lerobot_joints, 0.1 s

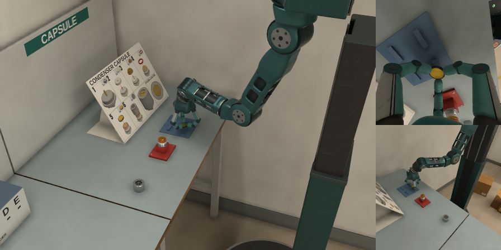R joints 17 14 82 -27 -65 -136, 487 -168 36, 0 0 -100, -57 82 0, 28, tips 0 -24 136, 17 10 136, -20 11 137. Torso joints 811. Base. Camera -87 1129 1056, 32 -75 -58, -92 -40 0
{"j1.pos": 16.5, "j2.pos": 14.4, "j3.pos": 81.6, "j4.pos": -26.6, "j5.pos": -65.3, "j6.pos": -136.5, "grip.pos": 19, "thumb_x.pos": 0.0, "thumb_y.pos": -24.0, "thumb_z.pos": 136.4, "index_x.pos": 16.7, "index_y.pos": 9.6, "index_z.pos": 135.6, "middle_x.pos": -19.8, "middle_y.pos": 11.4, "middle_z.pos": 136.8, "t1.pos": 811.4, "forward.pos": 0.0, "left.pos": 0.0, "turn_left.pos": 0.0}

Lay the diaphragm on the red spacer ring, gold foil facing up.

{"j1.pos": 16.6, "j2.pos": 14.5, "j3.pos": 81.5, "j4.pos": -26.6, "j5.pos": -65.3, "j6.pos": -136.5, "grip.pos": 9, "thumb_x.pos": 0.0, "thumb_y.pos": -21.0, "thumb_z.pos": 135.0, "index_x.pos": 15.7, "index_y.pos": 8.6, "index_z.pos": 135.6, "middle_x.pos": -16.8, "middle_y.pos": 7.5, "middle_z.pos": 134.8, "t1.pos": 811.4, "forward.pos": -0.1, "left.pos": 0.0, "turn_left.pos": 0.0}
